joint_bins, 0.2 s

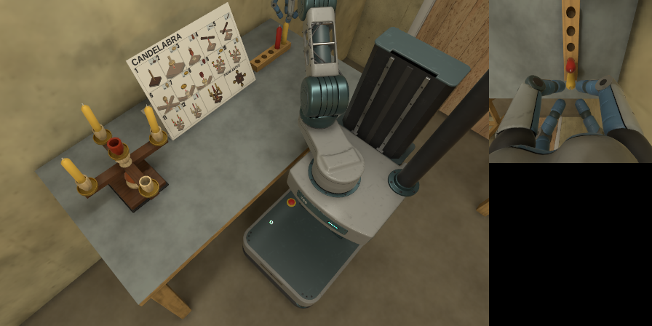R joints 118 11 51 41 -3 89 8, -339 -544 164, 0 0 -100, -71 -71 -1, 34, tips 0 -26 158, 26 0 158, 0 26 157, -27 0 157. Torso joints 594. Base. Camera 594 137 938, -37 -36 -86, -71 71 1

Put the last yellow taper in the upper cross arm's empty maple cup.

125 131 127 133 131 123 125 53 128 128 128 128 128 128 128 128 128 128 128 128 128 128 128 128
